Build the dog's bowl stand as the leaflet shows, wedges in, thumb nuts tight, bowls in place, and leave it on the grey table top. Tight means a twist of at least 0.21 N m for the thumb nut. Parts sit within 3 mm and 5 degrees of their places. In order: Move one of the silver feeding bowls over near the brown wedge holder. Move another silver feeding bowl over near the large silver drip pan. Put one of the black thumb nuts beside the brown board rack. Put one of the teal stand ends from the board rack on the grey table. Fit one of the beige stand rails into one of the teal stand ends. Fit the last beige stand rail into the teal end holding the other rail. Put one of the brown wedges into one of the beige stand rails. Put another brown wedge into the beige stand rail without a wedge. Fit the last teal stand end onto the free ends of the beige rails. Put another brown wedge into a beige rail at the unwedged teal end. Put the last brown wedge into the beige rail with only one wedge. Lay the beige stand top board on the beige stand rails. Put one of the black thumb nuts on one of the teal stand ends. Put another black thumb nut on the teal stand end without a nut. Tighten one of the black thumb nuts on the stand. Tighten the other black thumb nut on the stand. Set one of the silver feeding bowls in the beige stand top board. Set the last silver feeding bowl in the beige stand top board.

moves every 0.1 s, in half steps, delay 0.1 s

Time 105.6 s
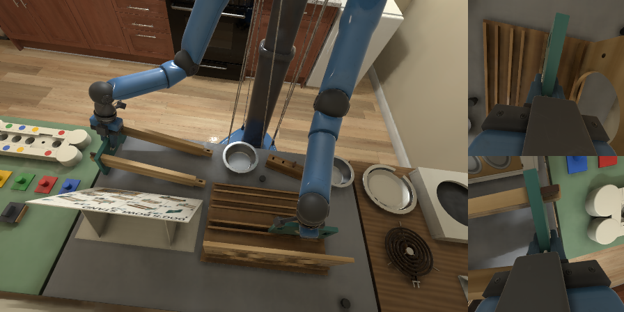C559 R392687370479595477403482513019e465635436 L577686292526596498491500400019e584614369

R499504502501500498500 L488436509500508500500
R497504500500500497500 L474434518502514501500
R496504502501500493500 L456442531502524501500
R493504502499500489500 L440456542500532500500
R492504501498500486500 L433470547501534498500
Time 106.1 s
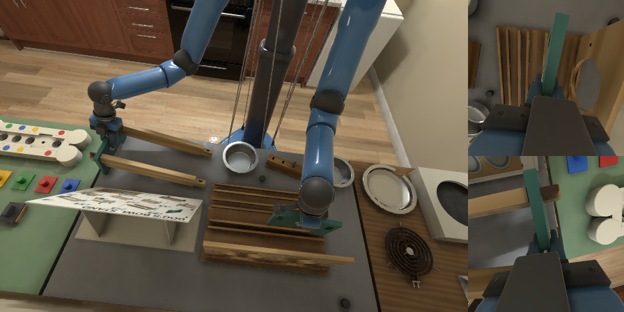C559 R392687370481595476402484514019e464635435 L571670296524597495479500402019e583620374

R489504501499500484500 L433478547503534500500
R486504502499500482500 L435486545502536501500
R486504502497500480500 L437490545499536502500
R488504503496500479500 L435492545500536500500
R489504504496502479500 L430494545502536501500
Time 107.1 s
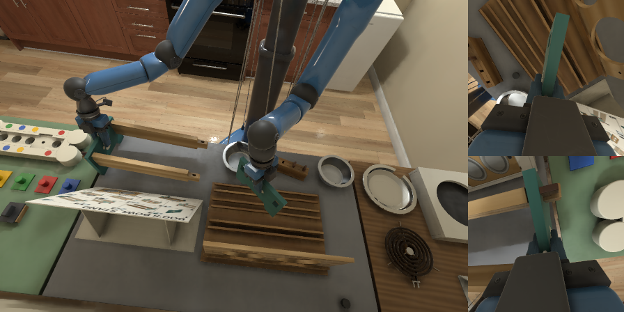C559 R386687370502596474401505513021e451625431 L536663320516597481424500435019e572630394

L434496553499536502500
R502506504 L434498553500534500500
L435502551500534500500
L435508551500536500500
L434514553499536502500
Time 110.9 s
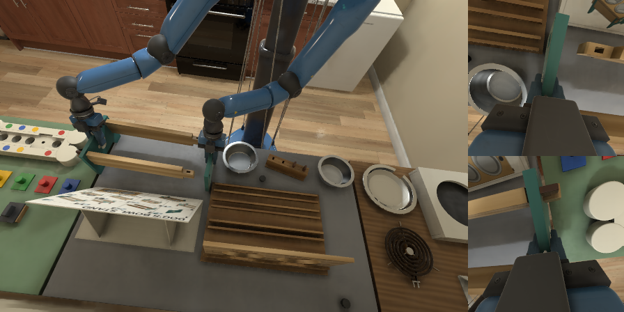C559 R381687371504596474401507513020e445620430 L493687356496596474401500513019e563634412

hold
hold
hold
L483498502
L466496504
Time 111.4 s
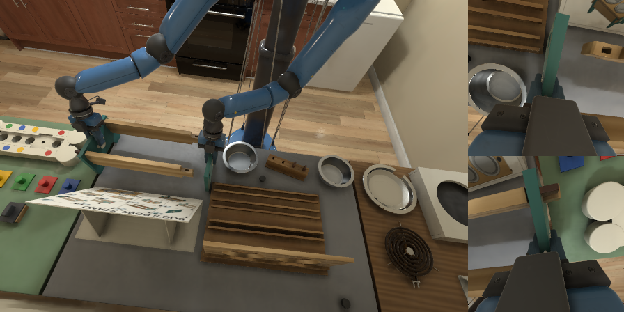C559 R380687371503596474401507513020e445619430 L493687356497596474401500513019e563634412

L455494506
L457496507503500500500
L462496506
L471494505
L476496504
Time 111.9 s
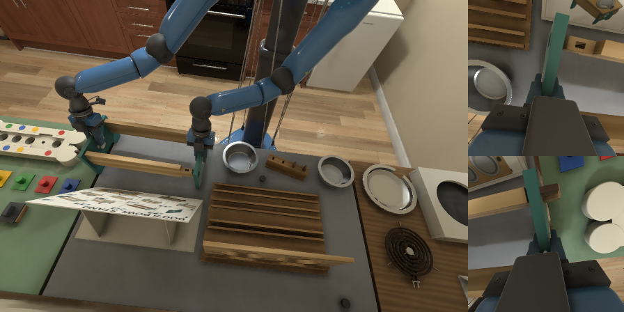C559 R380687371503596474401507513020e445619430 L482686358497597475401500513019e555628410

L482498504
L487498500
L494498501
hold
hold
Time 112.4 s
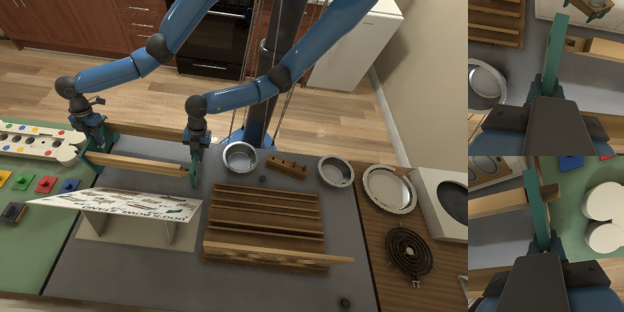C559 R380687371503596474401507513020e445619430 L479686358497597475401500513019e552626410

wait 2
L498500499
hold
L497500498
hold
L497500500
hold
L488498503
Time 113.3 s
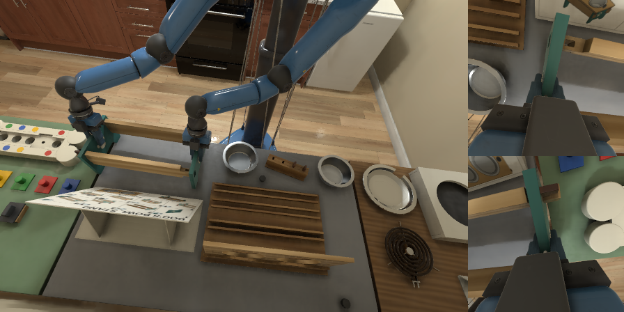C559 R380687371503596474401507513020e445619430 L479686358497597475401500513019e552626409

L467496507
L454496507
L456498504
R502508501500502497500 L470500502
R503504502500500500500 L490502500
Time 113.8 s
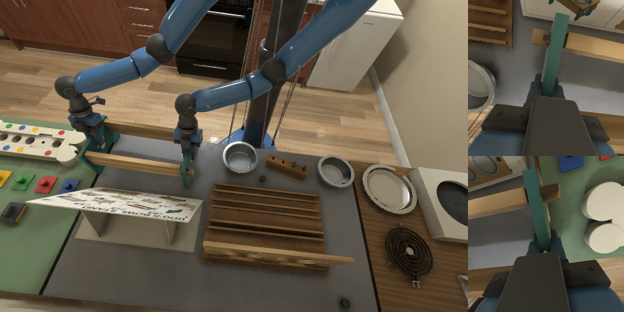C559 R380687371503596474401507513020e445619430 L471686359497597475401500513019e545619408

R509500502500500503500 L501502498499500502500
R512494501501500508500 L506498499
R517490501501500508500 L511494499
R522488497 L521492499499500502500
R531488496500500503500 L530492498
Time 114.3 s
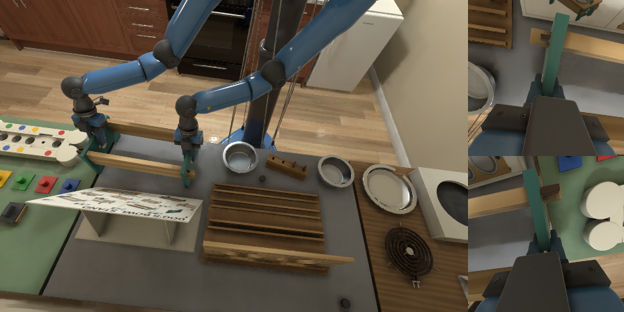C559 R382686372497597475401501514019e450625431 L472687358497597474401500514019e546620408

R538490494 L535494497
R539494495 L535496497
R535498497 L532498497
R526500500 L523500500
R514500498 L510500503
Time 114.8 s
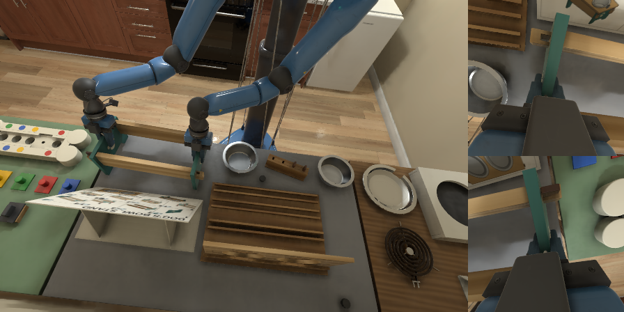C559 R390686370496597475401500514019e457630433 L481687357496597474401500514019e554628410

R506500499 L503500502
hold
hold
R503498500500500500527 L499500502500500500527
hold
hold
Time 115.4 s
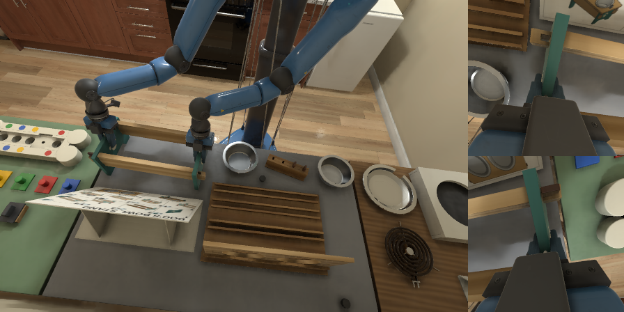C559 R392687370496597474401500514019e458631433 L482688357496596474401500514019e555628410

hold
R502498501
hold
hold
L502500501
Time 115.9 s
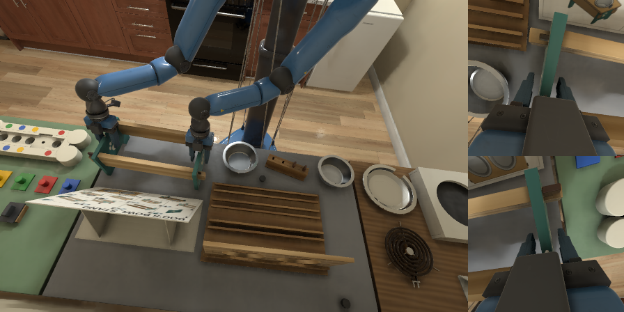C559 R392687370496597474401500514046e458631433 L482688357496596474401500514046e555628410

R499484502 L502486501
R497456500 L499460502
R497434498 L500442500
R498428496500498500500 L501438498
R504426485499492502500 L504438485500498500500
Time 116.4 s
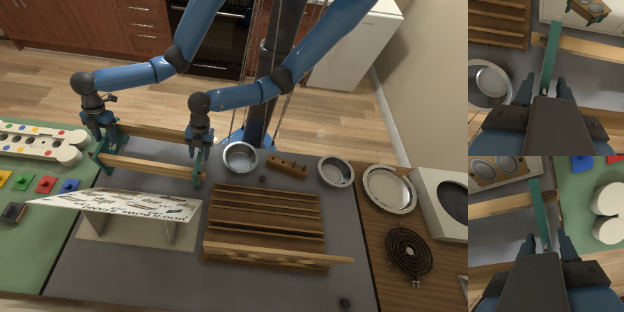C559 R392680370496597474401500514046e458630433 L482682358496596474401500514046e555628410

R514422465498484503500 L504432465502496501500
R528422454499474504500 L509428446506492502500
R542430452499466504500 L519428433509488502500
R553442455496464505500 L529434429510486500500
R561460464496464505500 L539440429508486499500
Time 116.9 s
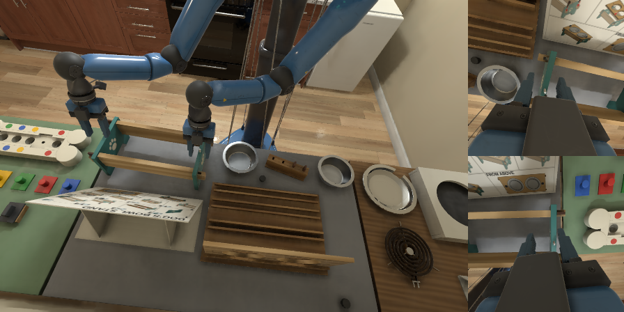C559 R396659363497596473400497498046e456626427 L483663349496597476400498509046e552623402

R564476469498464503482 L548446428507484501500
R568486471496464502500 L550452422510482500500
R571492474496462502500 L552458419510482500500
R574498473496462502500 L556460422508482499500
R578504474498464503500 L560462425508482499500
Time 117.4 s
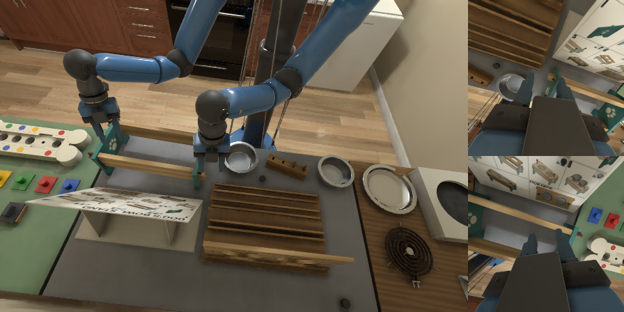C559 R413651353504595470407492464040e462628424 L495648328499599485400498493046e553612387

R582510480498464503500 L562464429508482499500
R585510482496462502500 L562466429508482499500
R587512486497462500500 L562468429509482502500
R588512487499464502500 L565468432509482502500
R590514489498464503500 L567466436507482501500
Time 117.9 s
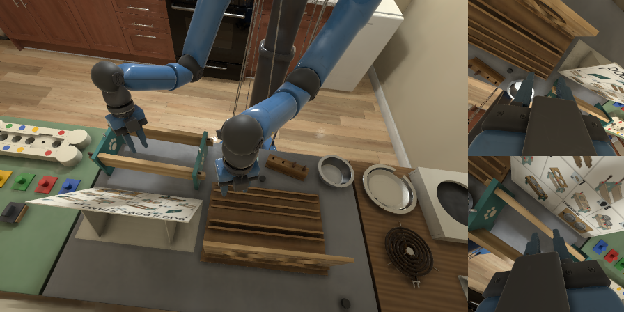C559 R438653346513594470428488431028e471632423 L514638305501600495403500474046e558600371

R590514489496462502500 L569462440506484502500
R589514490497462500500 L571462444506484502500
R589514493499464502500 L565466452507484501500
R590518491499464502500 L549470462504486501500
R589520493499462502500 L531478476502492501500
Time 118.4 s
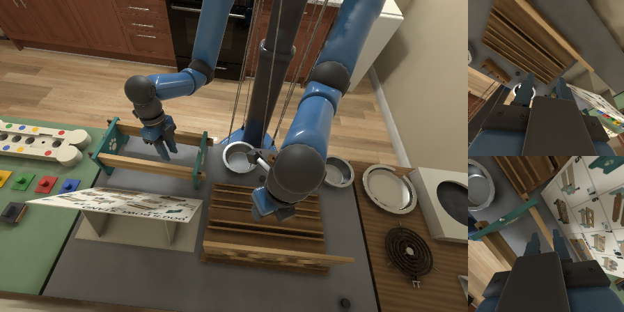C559 R463658343521594474457485411028e481636424 L533628289500600502409501459046e567584359

R590520499499462502500 L513490490
R589516503500462503500
R588514504502464501500
R589516503502464501500
R593520501500462503500
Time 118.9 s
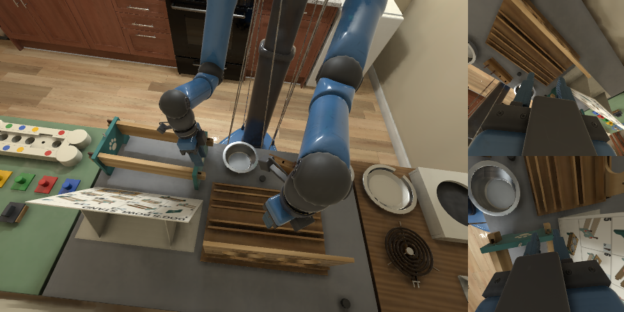C559 R488663343526595483492485402028e490638424 L537626286499600503410501456046e569580356

R592520503500462503500
R591518507502464501500
R591516507502464501500
R589514509502464501500
R590512511503464502500
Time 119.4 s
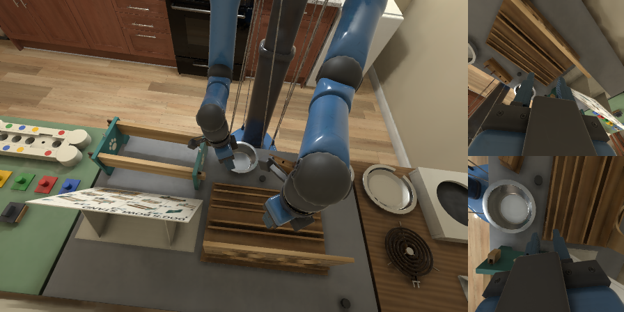C559 R513668344528596494527486405028e499637423 L537626286499600503410501456046e569580356

R592514515502464504500
R592516518502462504500
R591516520502464504500 L502500501
R591516520502464504500
R589520519501464506500
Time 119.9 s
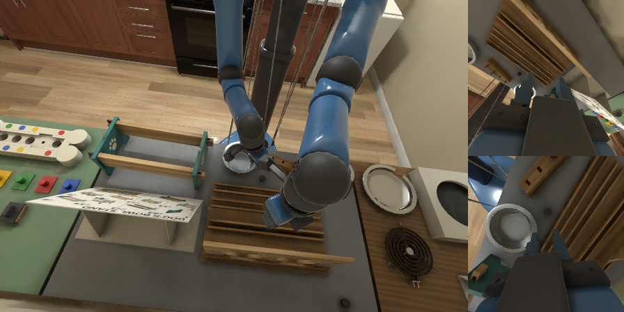C559 R539673348524597506559490420028e509636421 L537626286499600503410501456046e569580356

R592524518501464506500
R595526521501464506500
R594528525499464507500
R594530529498464509500
R582528531498468509500
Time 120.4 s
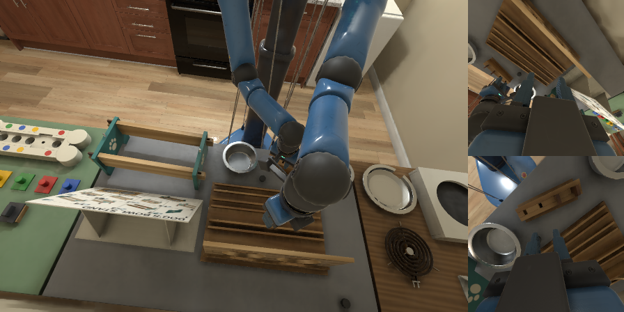C559 R565680354514598514584495446028e523631418 L537626286499600503410501456046e569580356

R566522526498476506500
R543514516499484504500
R518506506
hold
hold
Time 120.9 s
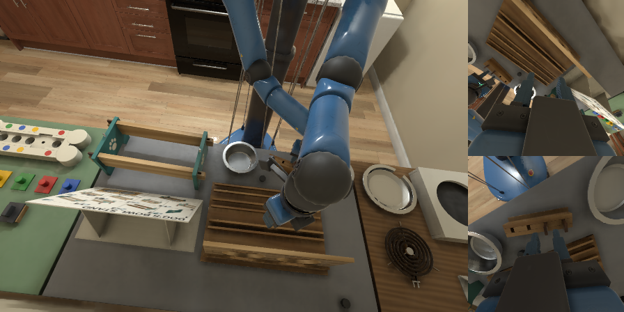C559 R580685359505599515593501464028e533627417 L537626286499600503410501456046e569580356

hold
hold
L502498501
L503498502
hold
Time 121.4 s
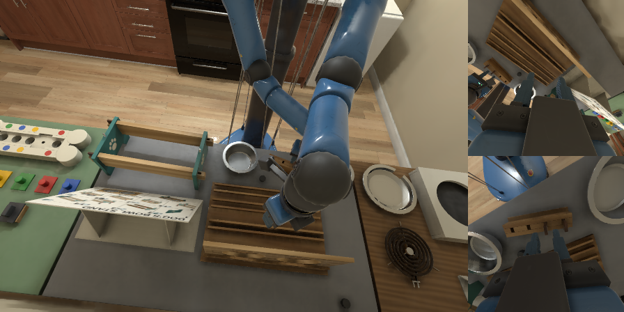C559 R580685359506599515593500464028e532627417 L537626286499600503410501456046e569580356

hold
L500498500
hold
R500502500
R497518500498502499500
R496534499
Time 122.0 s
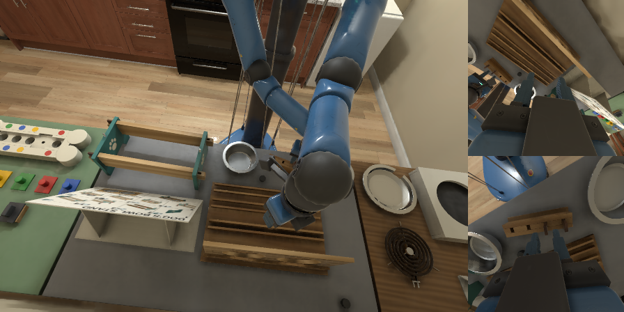C559 R580686359506599515593500463028e532627417 L537625286499600503410501456046e569581356

R497540500500502500500
R501534498
R501518498
R500504500
hold
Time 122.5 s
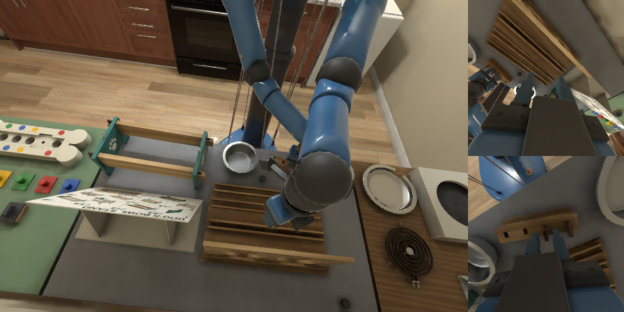C559 R579694359506599515593500462028e532627417 L537625286499600503410501456046e569581356

R500500503500500500472
hold
R500500500
hold
hold
hold
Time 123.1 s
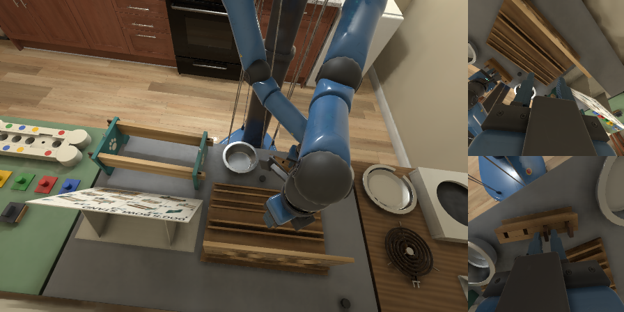C559 R579694359506599515593500462013e532627417 L537625286499600503410501456046e569581356

hold
hold
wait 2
L500496500
Re500490500 L500490500e500490500
Re501478498 L499480502e500480500
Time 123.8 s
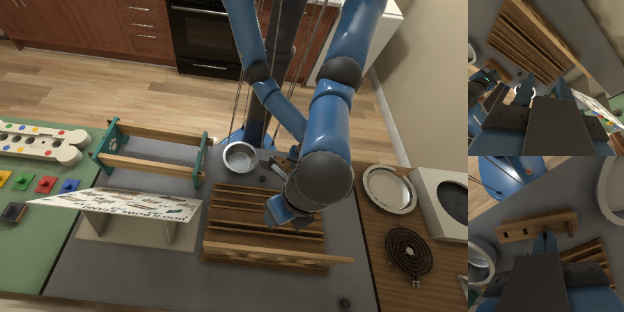C559 R579694359506599515593500462006e532627417 L537625286499600503410501456046e569580356

R500502500e502468497 L500474503e500472500
Re504462495 L500470503e500468500
R499500502e504460495 L500466500e500466500
Re505460494 L500468500e500466500
Re505464494 L500472500e500472500
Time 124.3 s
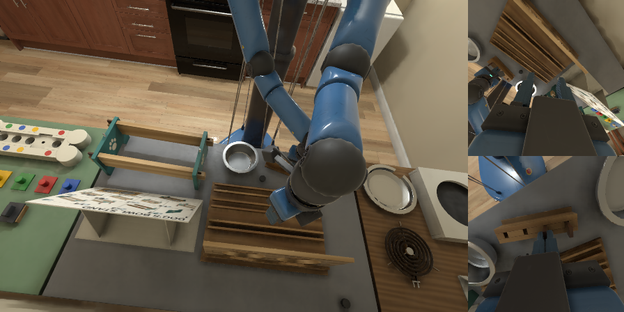C559 R579694359506599515593500462006e533618415 L537617286499600503410501456046e569573356

R500498500e504474495 L500480500e500480500
Re502486497 L500488500
hold
hold
hold
hold
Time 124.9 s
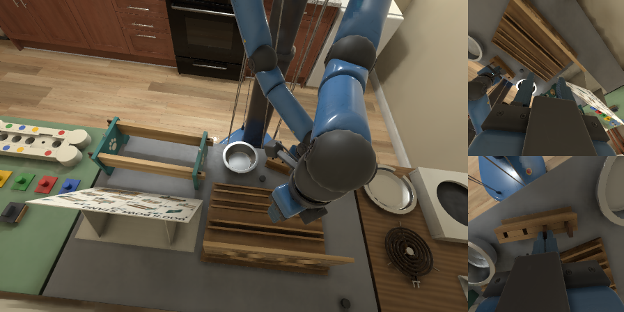C559 R579694359506599515593500462006e534612414 L537613286499600503410501456046e569568356

R500472500
R500444500
R497438498500504500500
R494446495503510500500
R485460493503522500500
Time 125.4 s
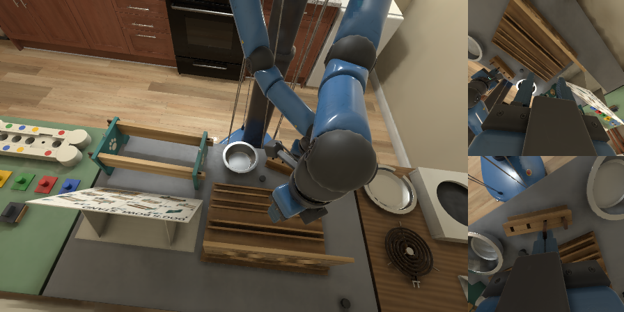C559 R579683358507599514592499460006e532615416 L537613286499600503410501456046e569568356

R477470490503532500500
R473478489504536501500
R476482489504536501500
R476482489504536501500
R476482489502536501500
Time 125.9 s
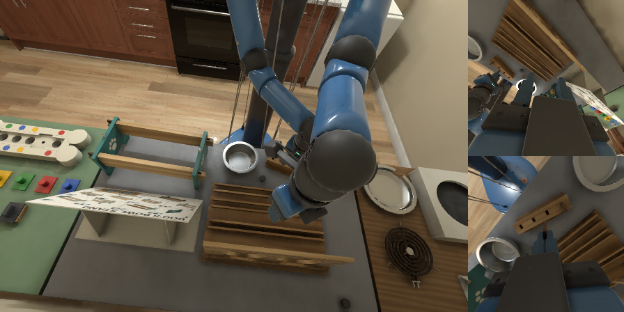C559 R573676356511598515577501437006e528617417 L537613286499600503410501456046e569568356

R476484489502536501500
R476486492503536502500
R476488494503536502500
R478488496500536503500
R479488494500536503500
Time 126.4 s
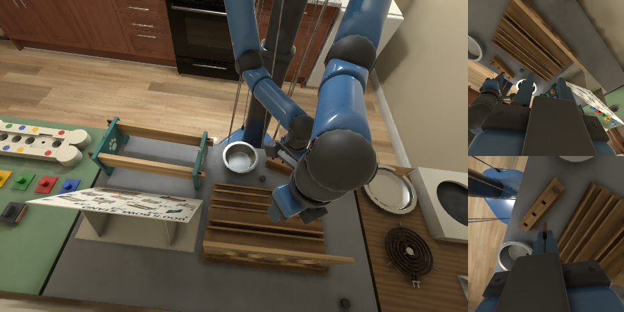C559 R566672353515598512548504412006e524619418 L537613286499600503410501456046e569568356

R479488491503536502500
R479490491503536502500
R479492491502536501500
R476492492500536503500
R476490492502536504500
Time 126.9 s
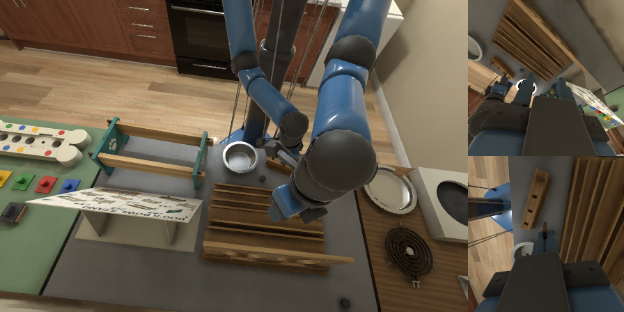C559 R560669350516598508514506401006e520620419 L537613286499600503410501456046e569568356

R476488492503536502500
R475490493502536501500
R475492493500536503500
R476492492502536504500
R475492490500536503500
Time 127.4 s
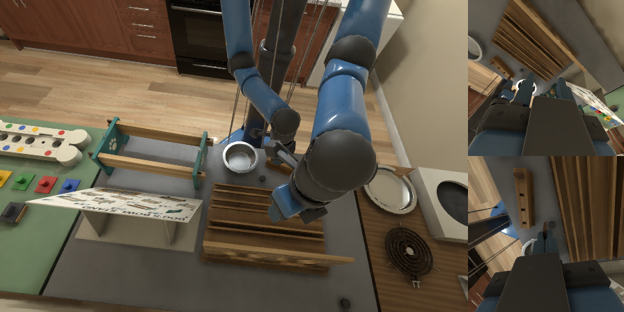C559 R553667348516599504479508403006e517622420 L537613286499600503410501456046e569568356

R473492492502536501500
R475494493502536501500
R475494493500534503500
R475494493502536504500
R476492494503536502500
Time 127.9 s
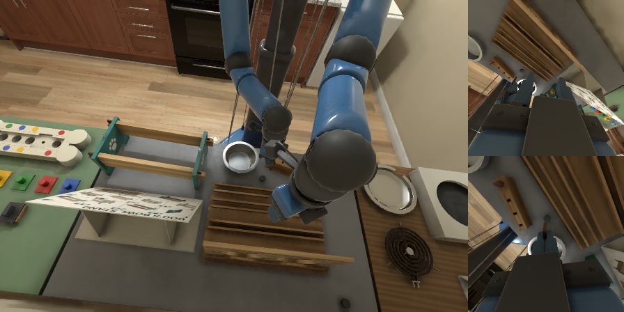C559 R546665346514599500447508416006e515623421 L537613286499600503410501456046e569568356

R476492494502536501500
R475494493500536503500
R475494493500536503500
R474492495502536501500
R475492496502536501500
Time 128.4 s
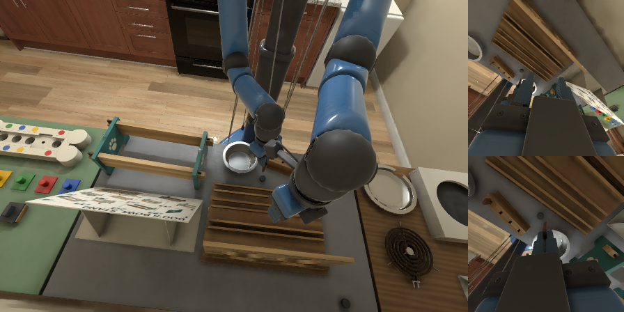C559 R539663344512599497421508440006e512623421 L537613286499600503410501456046e569568356

R478492496500536503500
R476492494500536503500
R475494496502536501500
R475494496502536501500
R475494496500536503500
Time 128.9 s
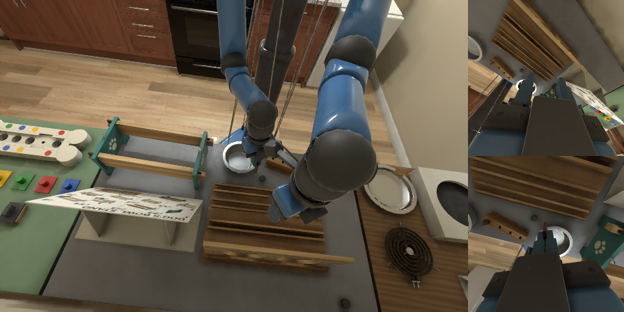C559 R532661342509599494405507471006e510624421 L537613286499600503410501456046e569568356

R474492498500536503500
R472492496502536501500
R474494495502536501500
R475496496502536501500
R474496498500536503500
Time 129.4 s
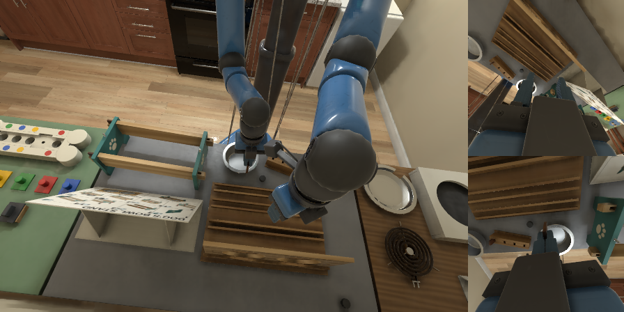C559 R525660341505600493400505506006e509624421 L537613286499600503410501456046e569568356

R472496496500536503500
R474496495502536501500
R474496495502536501500
R475496496500536503500
R474496498500536503500
